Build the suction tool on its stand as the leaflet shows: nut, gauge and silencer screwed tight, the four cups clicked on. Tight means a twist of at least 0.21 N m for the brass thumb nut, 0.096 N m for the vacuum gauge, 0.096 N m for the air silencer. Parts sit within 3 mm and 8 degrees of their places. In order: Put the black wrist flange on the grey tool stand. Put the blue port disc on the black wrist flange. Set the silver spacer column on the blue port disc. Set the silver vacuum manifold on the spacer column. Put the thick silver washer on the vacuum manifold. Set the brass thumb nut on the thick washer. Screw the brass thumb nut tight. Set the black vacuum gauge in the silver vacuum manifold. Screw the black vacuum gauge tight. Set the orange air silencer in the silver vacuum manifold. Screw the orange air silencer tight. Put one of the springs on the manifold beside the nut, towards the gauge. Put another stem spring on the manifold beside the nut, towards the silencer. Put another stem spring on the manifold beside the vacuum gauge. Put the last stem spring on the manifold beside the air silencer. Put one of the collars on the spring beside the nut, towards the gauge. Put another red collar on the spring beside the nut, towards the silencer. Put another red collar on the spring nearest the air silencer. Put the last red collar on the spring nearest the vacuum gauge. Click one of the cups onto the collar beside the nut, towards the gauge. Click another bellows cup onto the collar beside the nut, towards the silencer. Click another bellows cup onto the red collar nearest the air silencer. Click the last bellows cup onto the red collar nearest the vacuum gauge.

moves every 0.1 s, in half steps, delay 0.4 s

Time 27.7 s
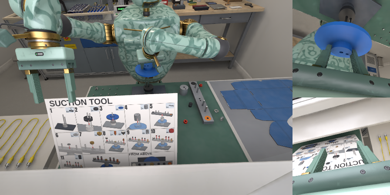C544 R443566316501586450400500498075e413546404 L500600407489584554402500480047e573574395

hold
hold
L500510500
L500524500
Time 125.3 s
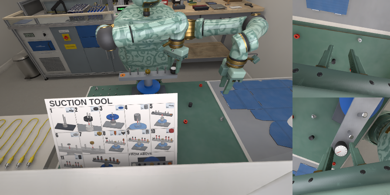C544 R533606407501600500419500558039e461557398 L587615376500600500494500400039e628564435

R499500502500384500500
R499500502500384500500
R499498502500384500500
R500498500501382498500
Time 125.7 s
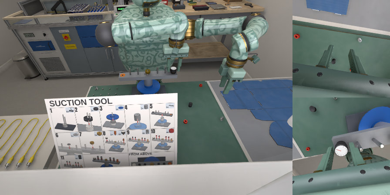C544 R533606407500600501403500475039e461554399 L587615376500600500495500400039e628564435

R500498500501382498500e499494502
R497498501500384500500
R499498502500384500500
R499500502500384500500
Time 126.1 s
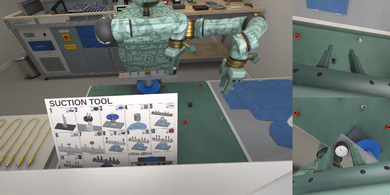C544 R533606408500600500457501410039e460550400 L587615376500600500495500400039e628564435

R500500500500382500500
R500498500500382500500e500500500
R500498500500384500500
R499500502500384500500
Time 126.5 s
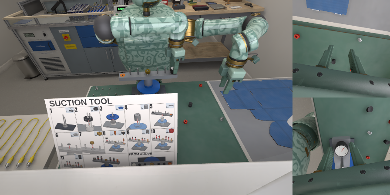C544 R533606407501600501542500409039e460549401 L587615376500600500494500400039e628564435

R499500502500384500500
R499498502500392500461
R499498502500432500500
R500498500500474500500
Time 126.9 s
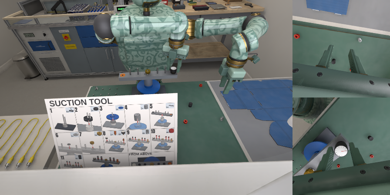C544 R533606407501600501597499474039e460548401 L587615376500600500494500400039e628564435

hold
R500498500500510500500
R500498500500550500500
R500498500500592500500
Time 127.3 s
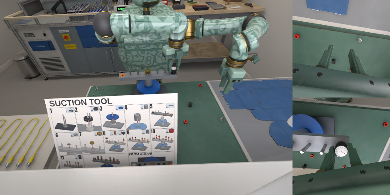C544 R533606407501600501593499536031e460547402 L587615376500600500494500400039e628564435

R500498500500612500500
R500500500500616500500
R500500500500618500500
R500500500500618500500e504512495
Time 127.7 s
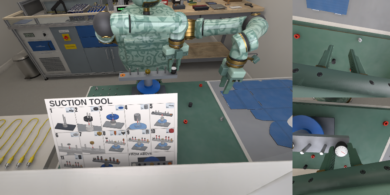C544 R533606407501600501599499513031e460547401 L587615377500600500494500400039e628564435

R499500502500616500500
R499500502500616500500
R499500502500618500500
R499500502500618500500
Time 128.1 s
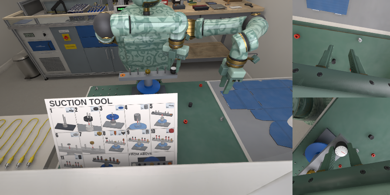C544 R533606407501600501573500432031e460549401 L587615377500600500494500400039e628564435

R499500502500616500500
R499500502500616500500
R499500502500616500500e502516494
R499500502500616500500
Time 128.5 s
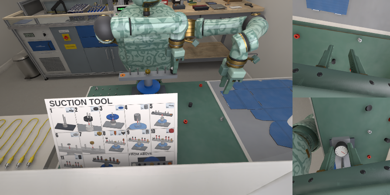C544 R533606407501600500495500400031e460550400 L587615376500600500495500400039e628564435

R499500502500618500500
R499500502500618500500
R499500502500616500500
R501500504500616500500
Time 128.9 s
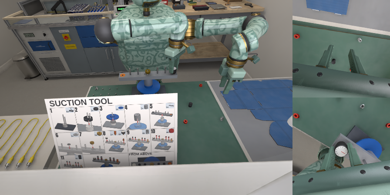C544 R533606407501600500420501440031e460553399 L587615376500600500494500400039e628564435

R501500504500618500500e504526493
R501500503501616498500
R501500503501616498500
R501500503500616500500
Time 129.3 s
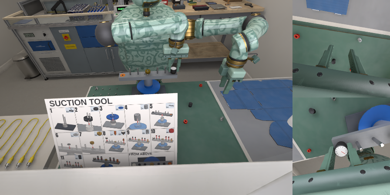C544 R533606407500600500403500523031e461556398 L587615376500600500494500400039e628564435

R501500503500618500500
R501500503501610498500
R501500503501568498500
R501500503500524500500
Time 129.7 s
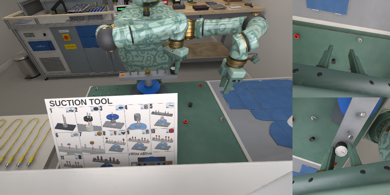C544 R533606407500600500455500589031e461561397 L587615376500600500494500400039e628564435

hold
hold
R501500503500498500510
R501500503500498500509
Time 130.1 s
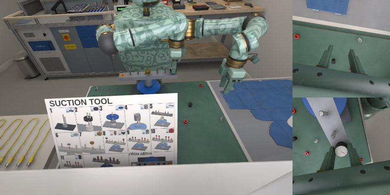C544 R533606407500600501516499599031e462563396 L587615376500600500494500400039e628564435

hold
hold
R499498502501492498500
R499498502501452498500
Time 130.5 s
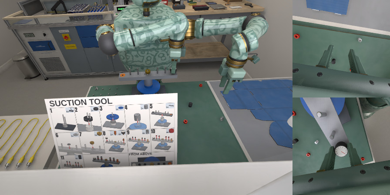C544 R533606407500600501517499599041e462563396 L587615376500600500495500400039e628564435

R500500500500408500500
R500500500498388499500
R500498500498384499500
R498498499500382500500
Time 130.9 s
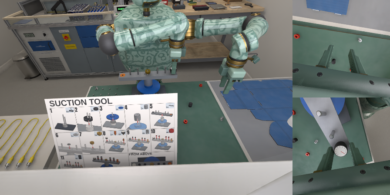C544 R533606408501600501510499600040e462563396 L587615376500600500495500400039e628564435

R500498500500382500500
R499498502500384500500e497488503
R499498502500384500500
R499498502500384500500
